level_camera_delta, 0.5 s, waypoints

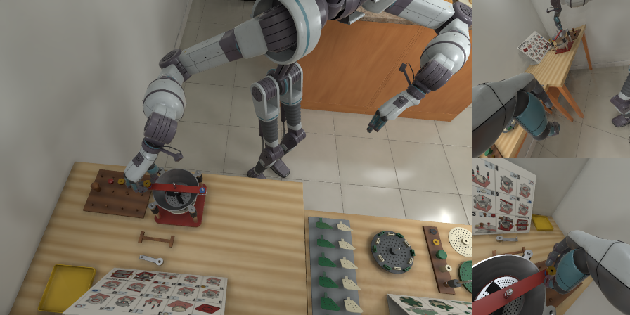R -291 926 419, 0 100 1, -81 0 -59, 19, tips 21 37 153, 34 77 154, 8 77 154. L 587 888 667, -3 100 1, 78 2 62, 23, tips 21 -28 153, 22 -88 154, 9 -54 93. Base. Camera 1113, 3 87 50, 100 -3 0

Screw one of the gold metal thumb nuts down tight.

R498499502499389499506t500498499i500503500m500503500 L500500501500500500501t500500500i500500500m500500500 B500500500
